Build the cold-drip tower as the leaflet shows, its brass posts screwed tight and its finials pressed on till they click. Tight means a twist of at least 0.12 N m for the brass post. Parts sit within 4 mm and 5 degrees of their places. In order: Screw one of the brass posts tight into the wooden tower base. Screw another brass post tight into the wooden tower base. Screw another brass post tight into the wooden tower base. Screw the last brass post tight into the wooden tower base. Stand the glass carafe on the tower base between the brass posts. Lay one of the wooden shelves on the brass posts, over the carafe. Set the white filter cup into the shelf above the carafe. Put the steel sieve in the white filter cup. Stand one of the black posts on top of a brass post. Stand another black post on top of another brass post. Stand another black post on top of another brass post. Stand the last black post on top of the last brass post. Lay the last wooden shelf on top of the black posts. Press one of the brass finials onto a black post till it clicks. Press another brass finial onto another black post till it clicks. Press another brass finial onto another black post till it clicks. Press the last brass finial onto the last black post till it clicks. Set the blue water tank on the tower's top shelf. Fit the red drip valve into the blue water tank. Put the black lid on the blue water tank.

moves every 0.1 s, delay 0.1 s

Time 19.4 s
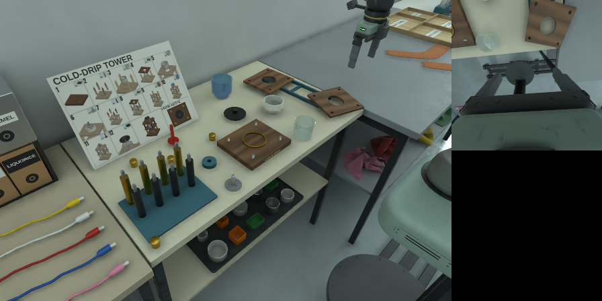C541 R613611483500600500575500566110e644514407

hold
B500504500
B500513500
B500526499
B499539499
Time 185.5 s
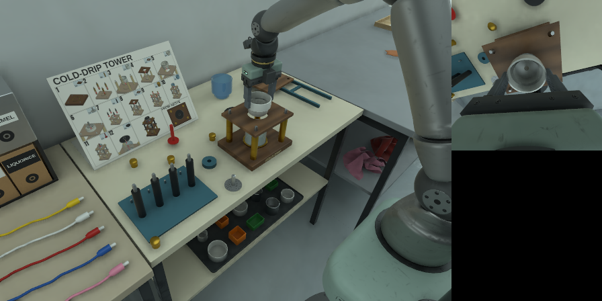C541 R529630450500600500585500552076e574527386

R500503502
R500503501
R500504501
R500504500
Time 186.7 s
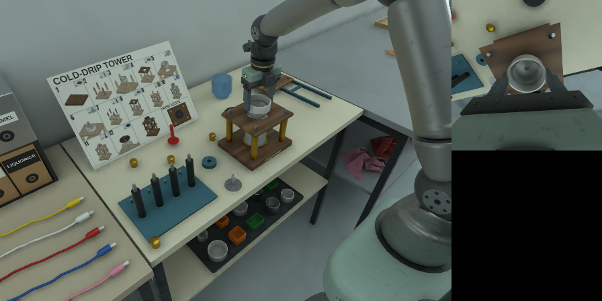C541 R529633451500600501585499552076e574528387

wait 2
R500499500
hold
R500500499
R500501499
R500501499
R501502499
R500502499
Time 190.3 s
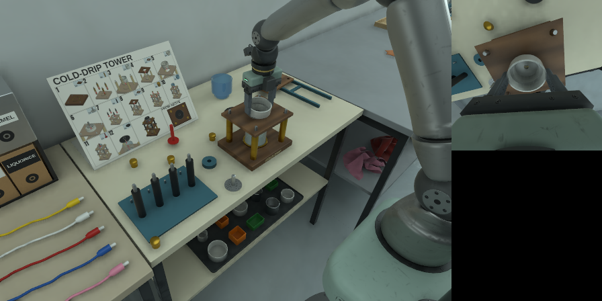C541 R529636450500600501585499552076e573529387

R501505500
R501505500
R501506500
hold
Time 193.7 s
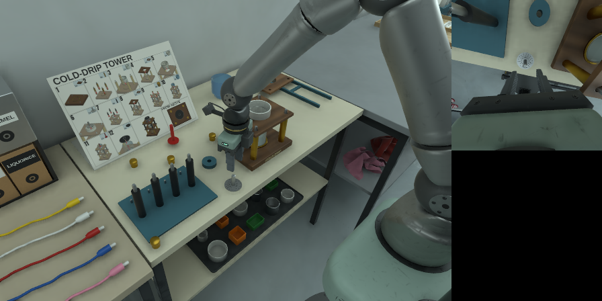C541 R510654405501600500549499587040e563528376

R499511499
R500505500500500500500
hold
hold
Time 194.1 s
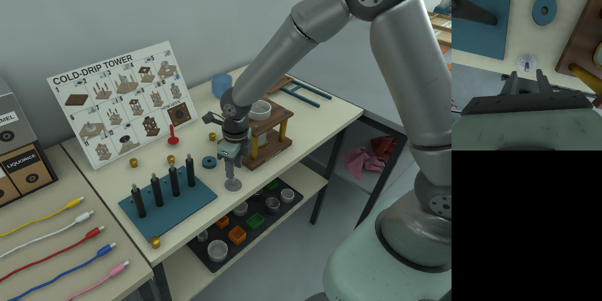C541 R509659404500600500548500588040e560531377

hold
R500511501
R500521501
R499520501
R499513500
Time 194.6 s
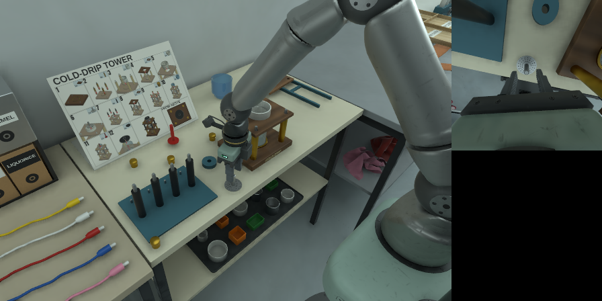C541 R509664405500600500548500588040e557533379

R499507500
R500504500
hold
hold
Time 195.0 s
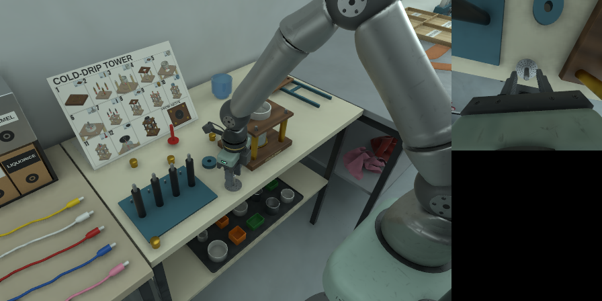C541 R509668405500600500548500588040e555535380

R500500500500500500460
hold
hold
hold
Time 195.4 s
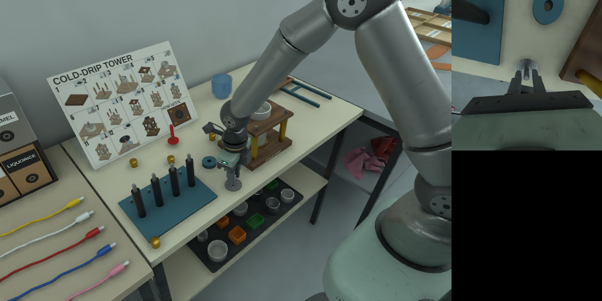C541 R509668405500600500548500588011e555535380

hold
hold
R500490500
R501479501
R503467506500502500500
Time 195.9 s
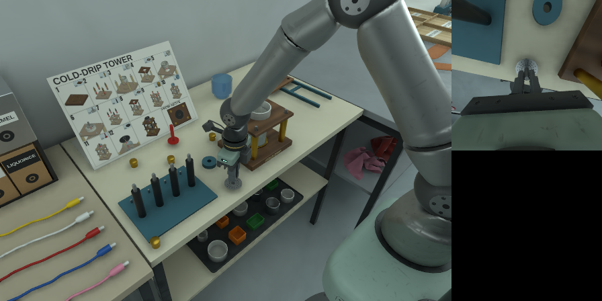C541 R509665405500600500548500588011e556534380

R505459512500504500500
R508455518500506500500
R510455521499507499500
R511457524499507499500
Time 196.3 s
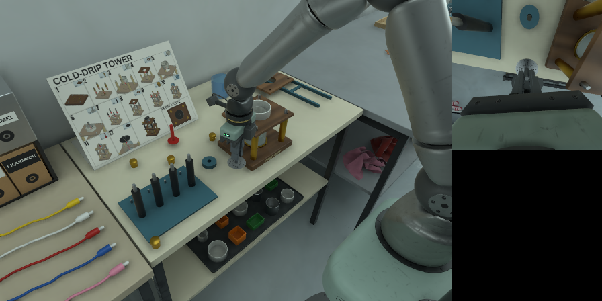C541 R512647411500600500554500584011e566527376

R511459525500508500500
R511459526500509500500
R511459529500510500500
R513465533500511500500
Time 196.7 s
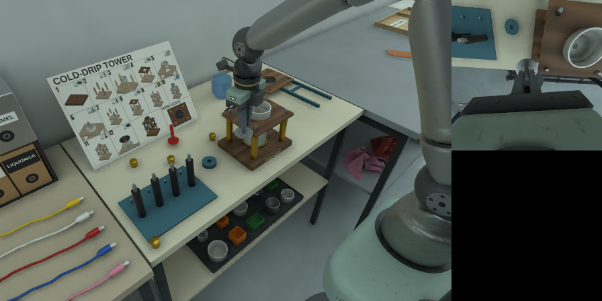C541 R517628422500600500564500577011e575522373

R515473536500512500500
R517483540500513499500
R518494542500514499500
R518508539501513500500
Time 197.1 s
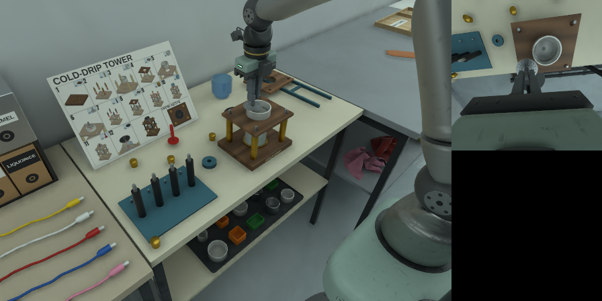C541 R524617439501600499578500563011e578522376

R515520533501510500500
R509527520500506500500
R504529509
R501521502
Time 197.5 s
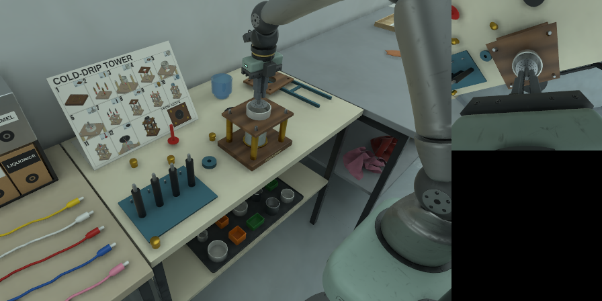C541 R529628451501600499585500552011e575527386

R500512500
R500505500
R500502500
hold
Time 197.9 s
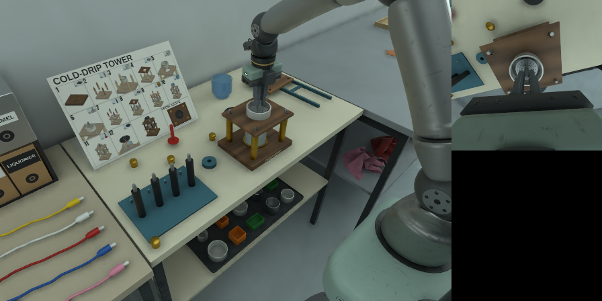C541 R529631451501600500585500552011e574528387

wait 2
R499501500
R499502500498500499500
R499504499497500498500
R499505500
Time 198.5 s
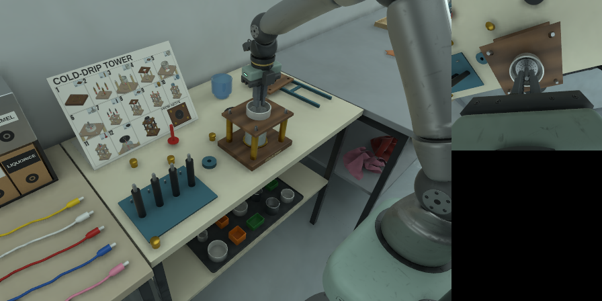C541 R529632451501600498585500552011e573529388

R499504500
R500504500
R500505500
R501505500
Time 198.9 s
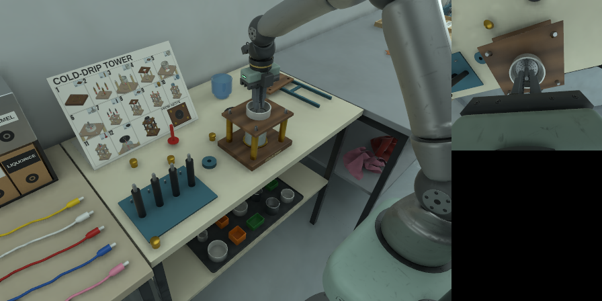C541 R529634451502600497585499552011e572530389

R501505500
R500505500
R500505500
R500505500
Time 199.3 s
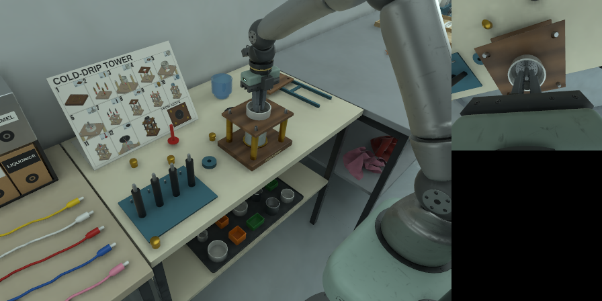C541 R529636451502600497585499552011e572531390

R500505500
R500505499
R501503499
R500500500
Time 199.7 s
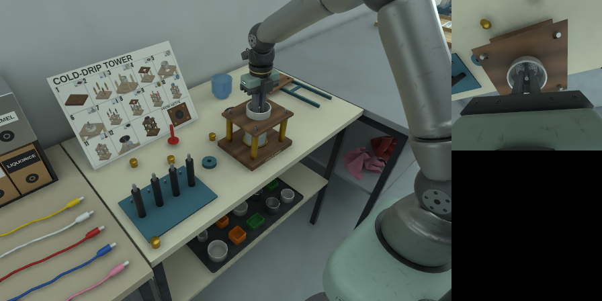C541 R529639451502600497585499552011e571531390

hold
hold
hold
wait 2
R500500500500500500515
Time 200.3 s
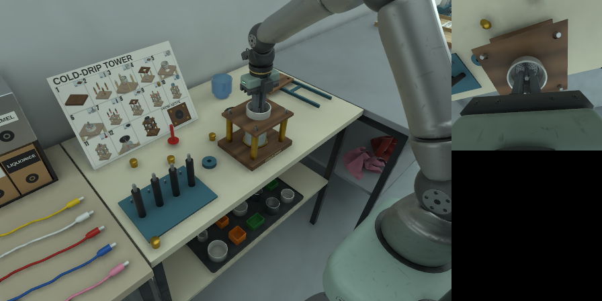C541 R529638451502600497585499552011e571531390

R500500499500500500513
hold
hold
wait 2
R500486502
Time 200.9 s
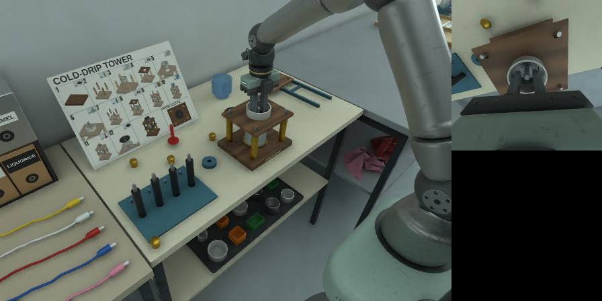C541 R529639451502600497585499552024e571531390

R498473501
R489470492500496500500
R478475481500492500500
R469484472500488501500
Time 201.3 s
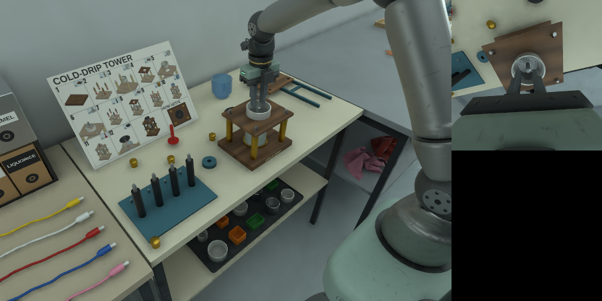C541 R527629450502600497584500554024e573529387

R463493468500486501519
R461499466500485501500
R462501465501485501500
R462502465501485501500
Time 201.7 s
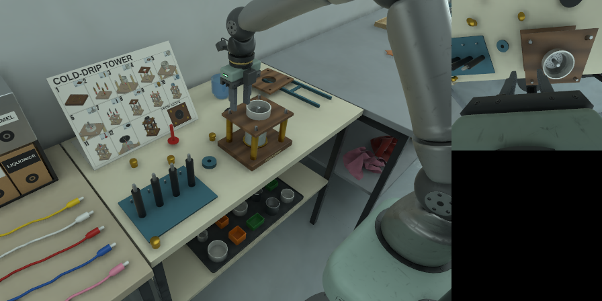C541 R511625436502600498571500570043e569527381

R461502465500485500500
R462503464500485500500
R463504462501485501500
R463508463501486501500
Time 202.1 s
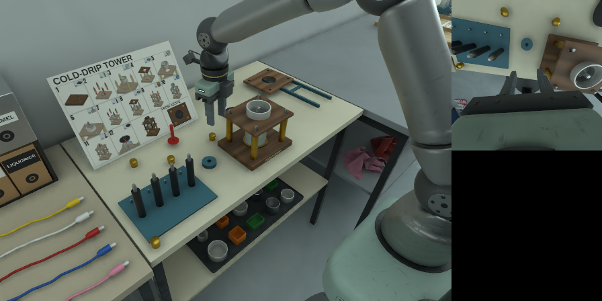C541 R495626420502600499553500585043e563529377

R465513466500487501500
R473519474500489501500
R481521483500493501500
R490518491500497501500
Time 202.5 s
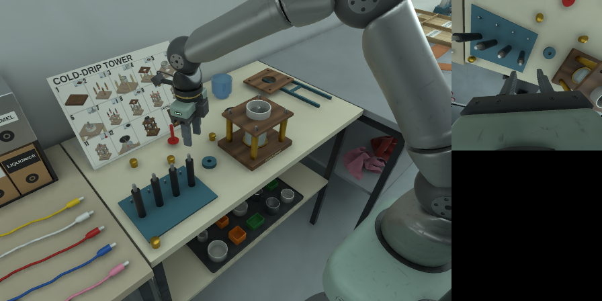C541 R480632406501600500535500594043e555533375

R497512498
R501506500
R501503500500500500500
R501501500
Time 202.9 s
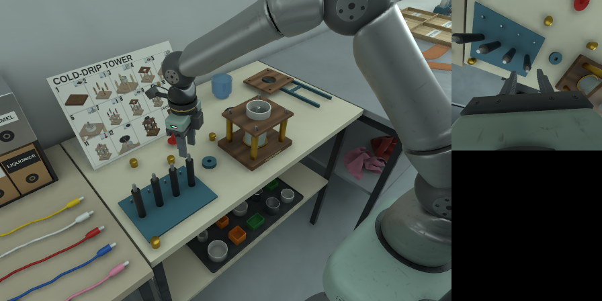C541 R477637403500600500532500595043e552535375

hold
hold
hold
R502512499
R503525499
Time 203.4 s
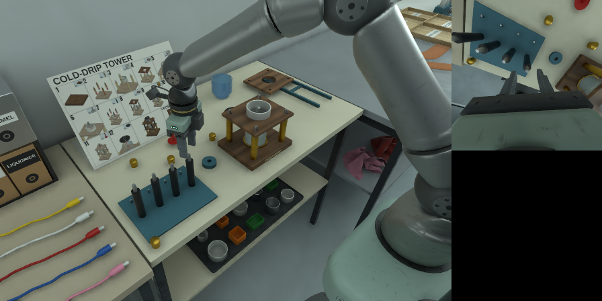C541 R478638403500600500532500595043e552535375

R502532500500499499500
R501531501
R500523501
R499513501
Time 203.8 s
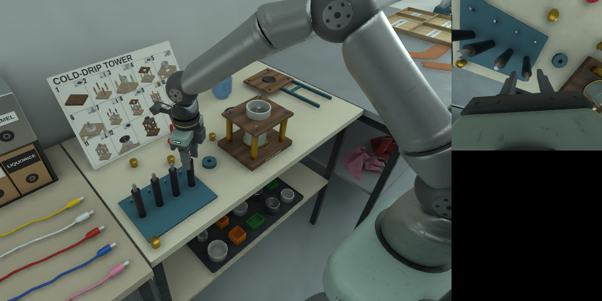C541 R479650403501600500532500595043e548540378

R499506501
hold
R500500500
R500500500500500500467
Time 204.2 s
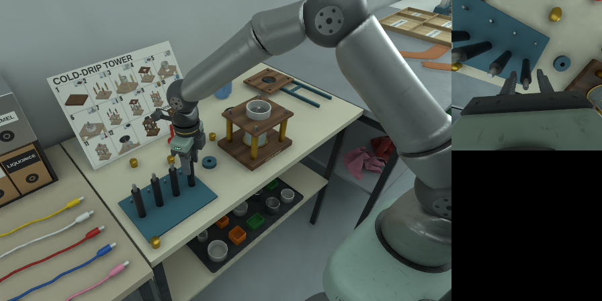C541 R478654404501600500532499595043e546542378

hold
hold
hold
hold
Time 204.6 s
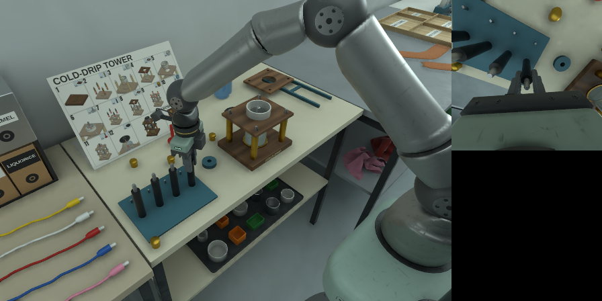C541 R478654404501600500532499595021e546542378

hold
R499488500
R499476501500501500500
R504466508500503501500
R511462516500505500500
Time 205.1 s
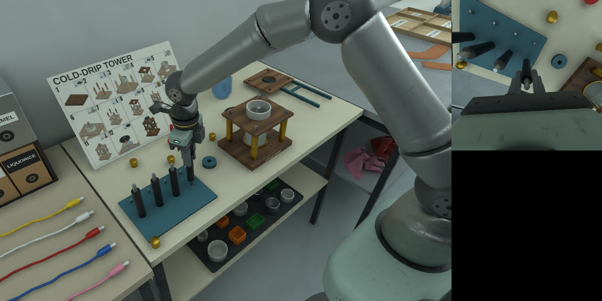C541 R478647404500600500533500594021e548540377

R520462525500507500500
R525466531500509500500
R528470536500510500500
R529473538500511500500
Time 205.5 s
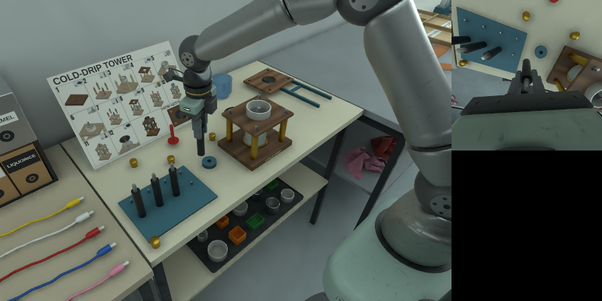C541 R489629418500600501545500589021e560531378

R530474537500511499500
R530474536500510499500
R530474537500511500500
R531475538500511500500
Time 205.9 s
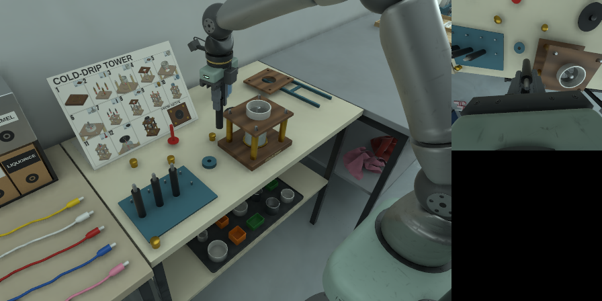C541 R501619433500600500558499582021e566528380

R530477540500511500500
R529480541500512500500
R530485542500512500500
R531490543500512500500
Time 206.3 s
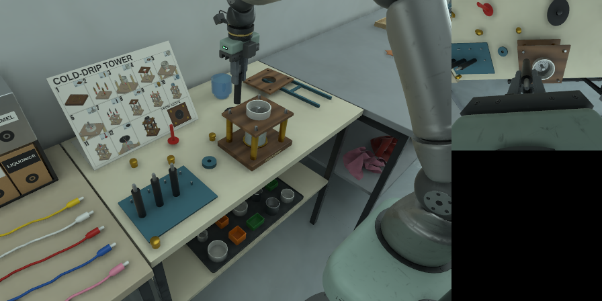C541 R514609450500600500572500570021e571528384

R533497542500512500500
R533505539500511500500
R528513531500509500500
R519518522501507500500
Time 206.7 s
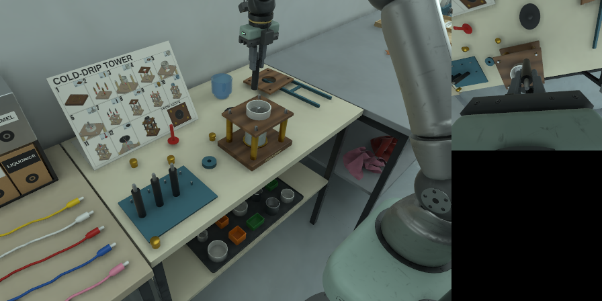C541 R528609468500600499583500556021e574531392

R509516512501504500500
R504511506
R501507502
R500503500
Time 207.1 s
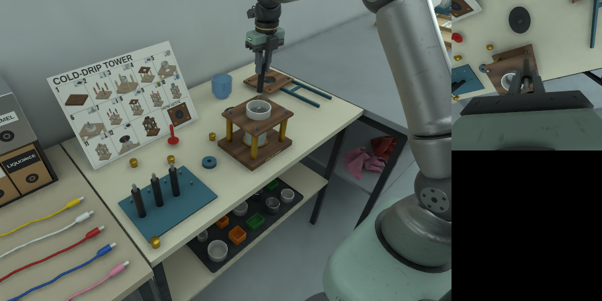C541 R532616473500600500585500552021e574534396

hold
hold
R500501500500500499500
R501503500
R501504499499500499500
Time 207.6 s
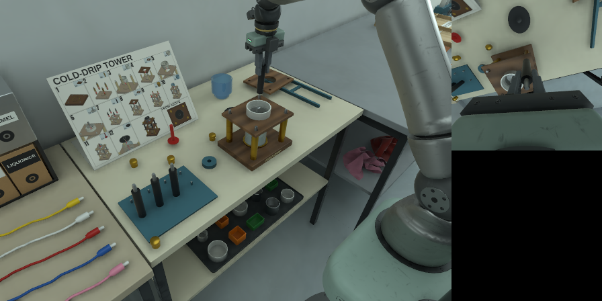C541 R532617473501600500585499552021e574535397

R500504499
R499505500
R500505500
R500505500
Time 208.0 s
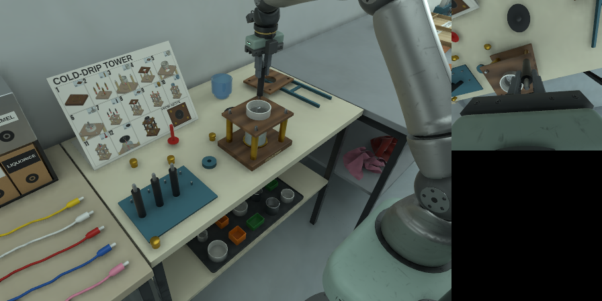C541 R532619473501600499585499552021e574535397

R501505500
R501506500
R501505500
R501505500
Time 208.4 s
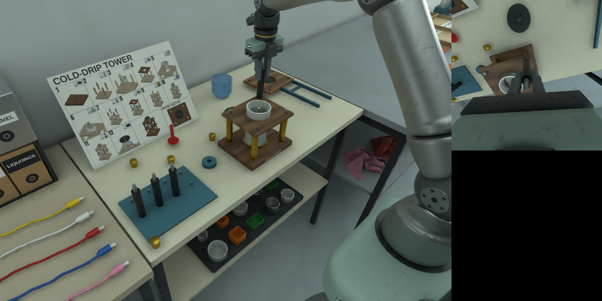C541 R532621473501600499585500552021e573536398

R501505500
R501504500
R500500500500500500500
hold
hold
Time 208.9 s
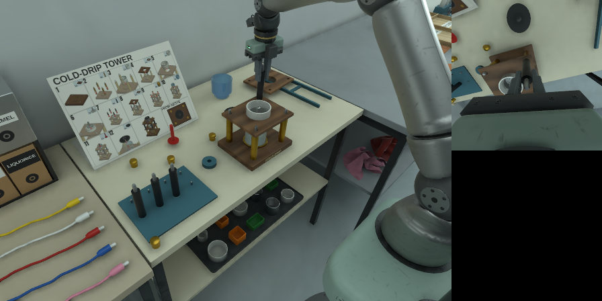C541 R532622473500600500585500552021e573536398

hold
hold
hold
R501500500500500499515
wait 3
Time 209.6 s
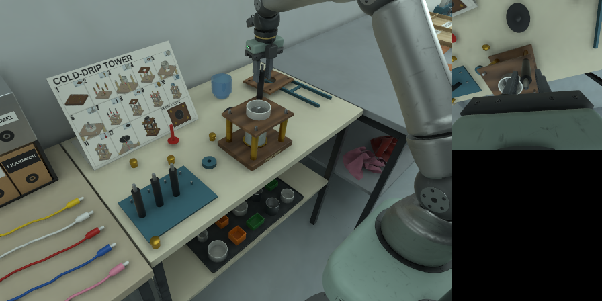C541 R532622473501600500585499552036e573536398

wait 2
R500487500
R500473500
R501465499
R499465497
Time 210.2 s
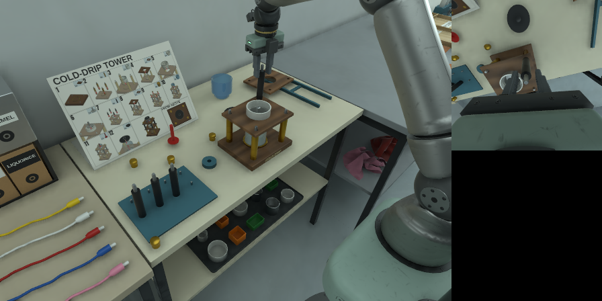C541 R532616473501600500585499552036e574535397

R488473486500497500500
R476483473500493500500
R470496465499491500500
R468506463499490500506
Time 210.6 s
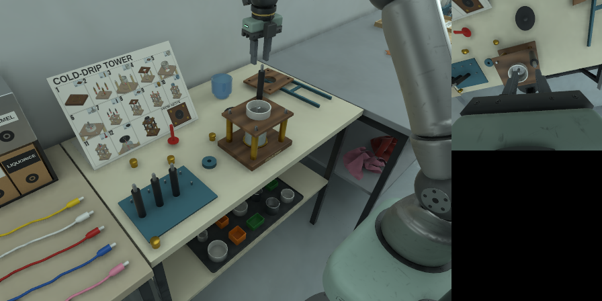C541 R527604467501600500583499556036e574531391

R467511462500490500500
R467512461500490500500
R468514460500490500500
R468515461500490500500
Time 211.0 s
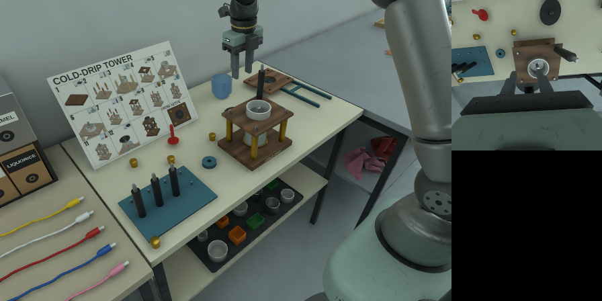C541 R513608450501600500573499568042e571528384

R469514462500490500500
R469514463500490500500
R469515463500490500500
R468515462500491500500
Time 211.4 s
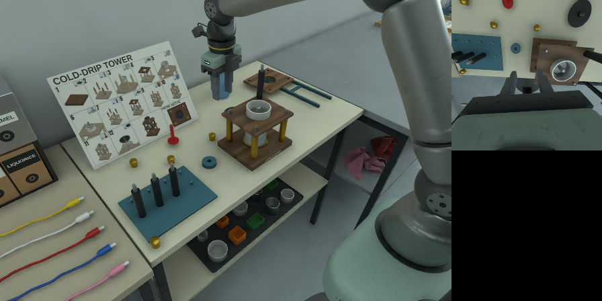C541 R497615431502600500560499580042e564529378

R468515461499491500500
R468514461499490501500
R468514461500490501500
R469514461500490500500
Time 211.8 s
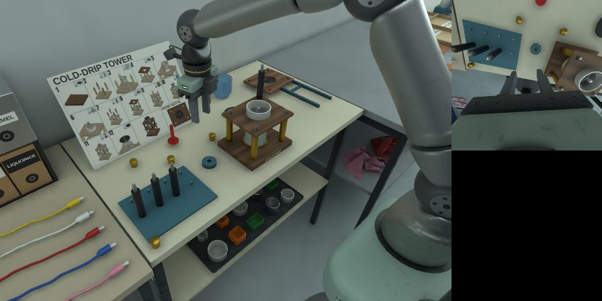C541 R485621416501600500549500587042e559531376

R469517462500490500500
R472521465500492500500
R479525473500494500500
R486526483500496501500
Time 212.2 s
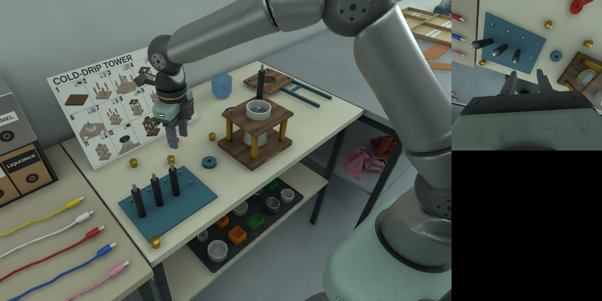C541 R471629399502600500536499593042e550536372

R493520492500498501500
R498513497
R500506500
R500502500
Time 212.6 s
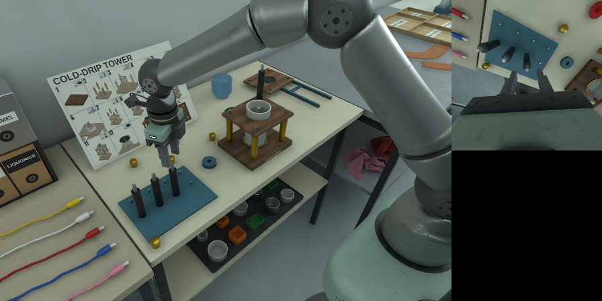C541 R467638394501600500532499595042e545539372

hold
hold
R500513501
R501525500
R500531500499499500500
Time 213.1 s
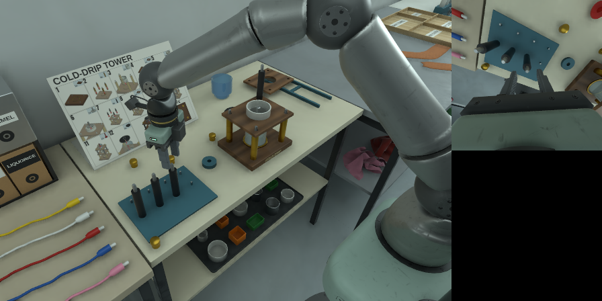C541 R467640394501600500532499595042e544540372

R499528500500499501500
R499522501
R500513501
R500507501
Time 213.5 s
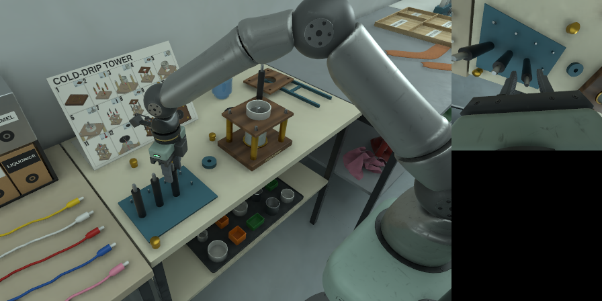C541 R467652394500600500532500595042e540545374

R500503500
hold
hold
R500500500500500500468
